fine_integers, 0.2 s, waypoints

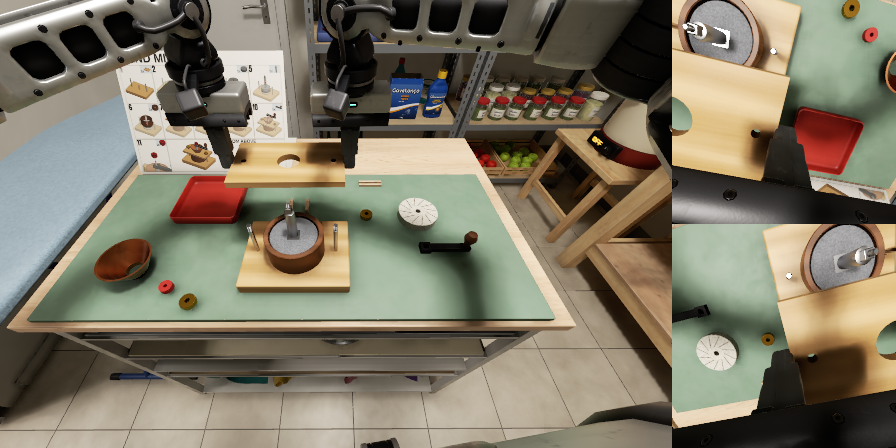R 493 -86 202, -1 -2 -100, 14 99 -2, 0. L 521 123 202, -1 2 -100, 13 99 2, 0. Base. Head -8 49. Camera 117 -11 473, 65 -9 -76, -14 -99 0
49325,-8623,20156,-2261,-31240,305,0,52111,12261,20230,-1981,-31276,-289,0,0,0,0,-1388,8573

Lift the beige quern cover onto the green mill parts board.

52989,-8356,17356,-2162,-31335,-60,0,55687,11180,17431,-2139,-31329,35,49,-2,1,0,-1378,8572
